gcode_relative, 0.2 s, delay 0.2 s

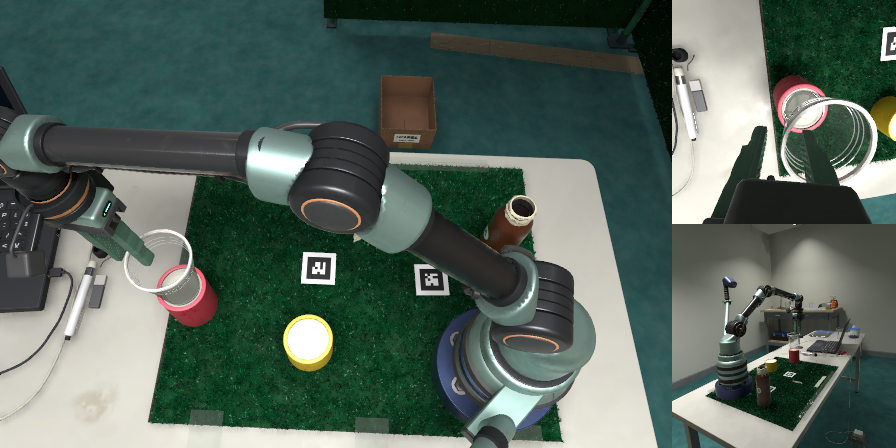R 417 288 185, -10 -7 -99, -82 -56 12, 30. Camera 59 265 770, 33 -31 -89, -68 -74 1

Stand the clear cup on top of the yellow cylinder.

G91 G1 X0.0 Y-0.1 Z-0.4 A0.0 B0.0 C0.0 S0.0
